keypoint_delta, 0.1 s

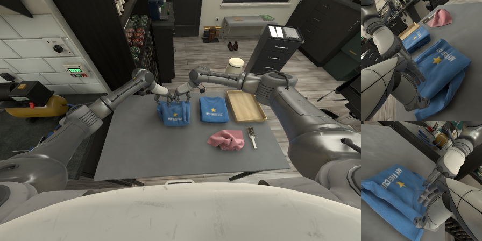R 13 624 548, 1 100 0, -100 1 -5, 38, tips 14 24 134, 25 78 136, 6 77 135, -12 78 131. L -116 627 534, -5 100 -1, -100 -5 -6, 41, tips 14 -22 134, 24 -79 135, 6 -79 135, -11 -80 132. Base. Camera 680, 0 84 54, 100 0 0

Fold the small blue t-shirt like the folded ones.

R499504499496499502505499502t500500500i500500500m500500500r500500500 L500503498496499503505500503t500500500i500500500m500500500r500500500 B500500500
